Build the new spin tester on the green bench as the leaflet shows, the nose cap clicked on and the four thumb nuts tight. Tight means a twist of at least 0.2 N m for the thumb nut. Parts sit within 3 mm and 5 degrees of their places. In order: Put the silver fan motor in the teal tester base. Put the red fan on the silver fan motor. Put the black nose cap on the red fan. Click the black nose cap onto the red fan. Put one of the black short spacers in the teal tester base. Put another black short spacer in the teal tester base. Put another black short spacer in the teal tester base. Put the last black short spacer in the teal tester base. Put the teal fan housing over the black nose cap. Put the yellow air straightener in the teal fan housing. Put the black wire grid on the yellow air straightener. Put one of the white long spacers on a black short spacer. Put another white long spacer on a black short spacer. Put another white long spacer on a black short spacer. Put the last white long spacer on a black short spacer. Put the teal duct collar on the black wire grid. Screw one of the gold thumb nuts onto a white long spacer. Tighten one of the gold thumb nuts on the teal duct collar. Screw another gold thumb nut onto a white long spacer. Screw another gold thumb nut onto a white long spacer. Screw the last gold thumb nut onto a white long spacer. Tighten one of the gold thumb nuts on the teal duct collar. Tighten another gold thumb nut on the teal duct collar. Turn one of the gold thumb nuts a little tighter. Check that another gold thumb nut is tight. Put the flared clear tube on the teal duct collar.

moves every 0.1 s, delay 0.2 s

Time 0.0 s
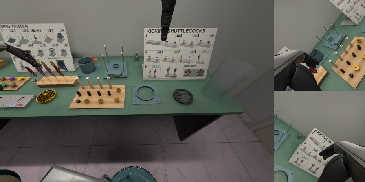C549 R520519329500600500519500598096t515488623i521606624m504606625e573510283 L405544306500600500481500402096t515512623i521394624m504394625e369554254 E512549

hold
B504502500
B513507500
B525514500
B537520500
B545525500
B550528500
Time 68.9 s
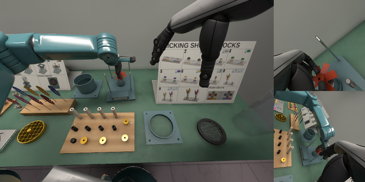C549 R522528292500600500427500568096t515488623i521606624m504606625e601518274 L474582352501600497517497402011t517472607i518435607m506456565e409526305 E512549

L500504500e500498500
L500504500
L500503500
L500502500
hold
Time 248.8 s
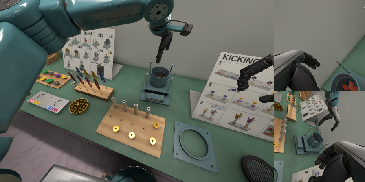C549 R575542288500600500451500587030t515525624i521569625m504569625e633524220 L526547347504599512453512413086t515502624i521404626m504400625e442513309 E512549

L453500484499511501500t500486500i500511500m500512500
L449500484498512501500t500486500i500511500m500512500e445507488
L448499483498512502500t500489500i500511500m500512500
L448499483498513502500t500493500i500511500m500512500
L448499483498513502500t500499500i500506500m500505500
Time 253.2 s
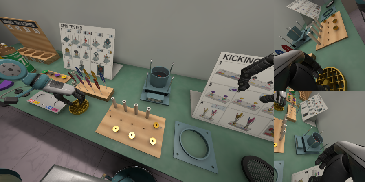C549 R575541288500600500451500587030t515525624i521569625m504569625e633524220 L424593312500600500403500477029t515475624i521431625m504431625e366535248 E512549

L500507500
hold
hold
hold
Lt500496500i500504500m500504500
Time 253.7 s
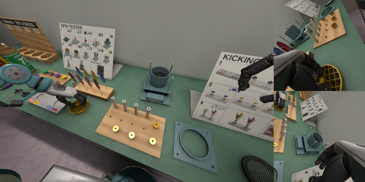C549 R575541288500600500451500587030t515525624i521569625m504569625e633524220 L423596312500600500403500477029t515475624i521431625m504431625e366535248 E512549

hold
Lm500504500
Lt500497500i500504500m500504500
Lm500504500
Lt500497500i500504500m500504500
Lt500497500i500504500m500504500
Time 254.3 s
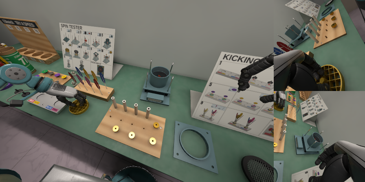C549 R575541288500600500451500587030t515525624i521569625m504569625e633524220 L424596312500600500403500477021t515471624i521435625m504435625e366535248 E512549

Lt500497500i500504500m500504500
Lt499497500i500504500m500504500
Lt499497500i500504500m500504500
Lt500497500i500504500m500504500
Lt500501500i501500500m501500500
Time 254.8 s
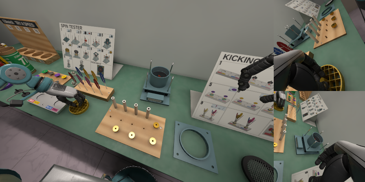C549 R575541288500600500451500587030t515525624i521569625m504569625e633524220 L424596312500600500403500477010t516467624i521441625m504442625e366535248 E512549

Lt500496499i500502499m500500499
Lt501492498i500504498m500501499
Lm500502499
Lm500503499
Lt500496499i500503499
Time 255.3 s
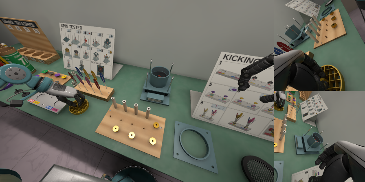C549 R575541288500600500451500587030t515525624i521569625m504569625e633524220 L424596312500600500403500477007t515465624i521444625m504443625e366535248 E512549

hold
hold
Lt500498500i500501500m500501500
Lt500499500i499500500m500499500
Lt500501500i500499500
Lt500502500i500498500m500498500
Lt500502500i500498500m500498500
Lt500503500i500497500m500497500
Lt500501500i500497500m500496500
Lt500501500i500497500
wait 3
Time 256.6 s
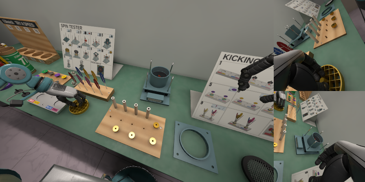C549 R575541288500600500451500587030t515525624i521569625m504569625e633524220 L424596312500600500403500477016t515469625i521438625m504438625e366535248 E512549

hold
L499501500500500499500
L499501500500500498500
L499501500501500497500
L499501500501500497500
hold
L500502500500500499500
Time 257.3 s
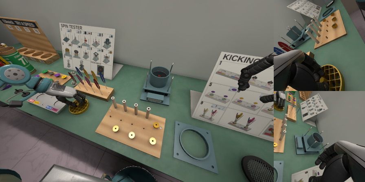C549 R575541288500600500451500587030t515525624i521569625m504569625e633524220 L423596312503600501403503477017t515469625i521438625m504437625e366535248 E512549

hold
hold
Lt500497500i500502500m500503500
Lt500494500i500504500m500505500
Li500504500m500505500
Lt500494500i500505500m500505500
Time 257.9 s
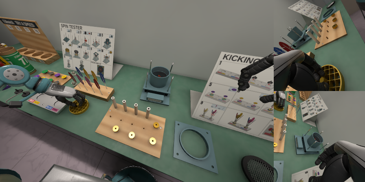C549 R575541288500600500451500587030t515525624i521569625m504569625e633524221 L423596312504600501403504477016t515469624i521438625m504438625e366535247 E512549

Lt500500499i500505500m500505500
L500501500t500497498i500501499m500501499
Lt501492497i499503498m501501498
Lt501490497
Lt501492498
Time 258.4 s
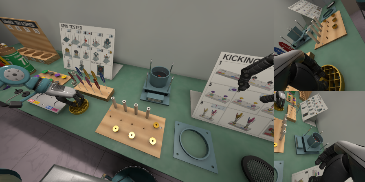C549 R575541288500600500451500587030t515525624i521569625m504569625e633524220 L423597312504600501403504477007t515465624i522443626m504444626e366535247 E512549

Li500504499m500503499
L500499500
L500498500
L500496500
L500494500
L500493500
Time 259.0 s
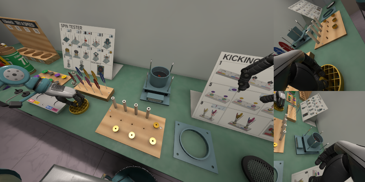C549 R575541288500600500451500587030t515525624i521569625m504569625e633524220 L423596312504600501403504477006t516463624i521442625m504442625e366535247 E512549

L500492500
L500492500
L500493500
L500496500
hold
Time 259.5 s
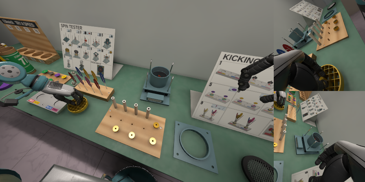C549 R575541288500600500451500587030t515525624i521569625m504569625e633524220 L423593312504600501403504477006t516463624i521442625m504442625e366535246 E512549

hold
L500494500
L500487499
L500480500
L501475500
